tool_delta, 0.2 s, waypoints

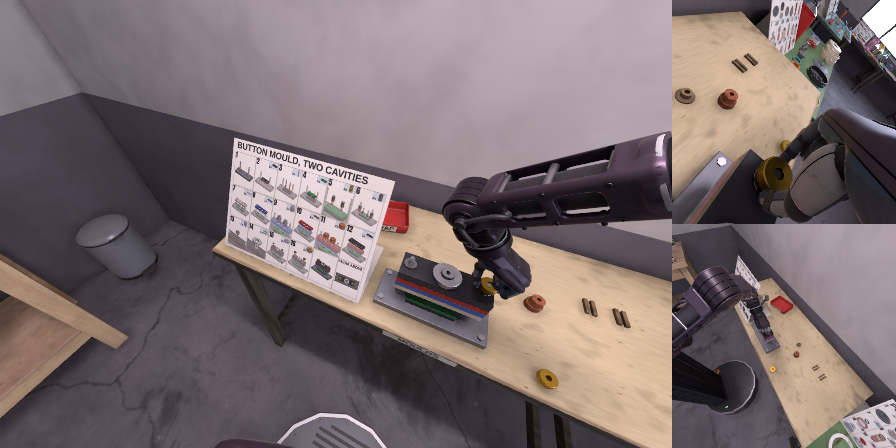R 287 411 236, 0 100 0, 91 0 -41, 17, tips 13 19 104, 12 58 105, 6 38 53, -9 36 47, -18 35 43. Base. Camera 564, 0 72 69, 100 0 0

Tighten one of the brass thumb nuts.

R501500500500500500485t500501500i500499500m500499500r500499500l500499500 B500500500
